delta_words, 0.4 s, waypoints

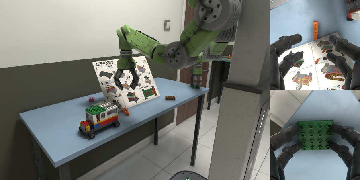R 490 394 1337, 0 100 0, -2 0 -100, 53, tips 18 -34 147, 18 35 147, -18 35 146, -18 -34 147. L -43 255 843, 0 100 0, -93 0 -36, 45, tips 18 30 146, 18 -30 147, -18 -31 147, -18 31 147. Base. Camera 413, 0 31 95, 100 0 0

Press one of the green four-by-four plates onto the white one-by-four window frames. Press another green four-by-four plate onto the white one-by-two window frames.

R left 2 down 2 near 2 tipaway 0 close 2t500501499i500498501m500500500r500500500 L left 2 near 2 tipaway 0 close 1t500500500i500500500m500500500r500500500 B500499500
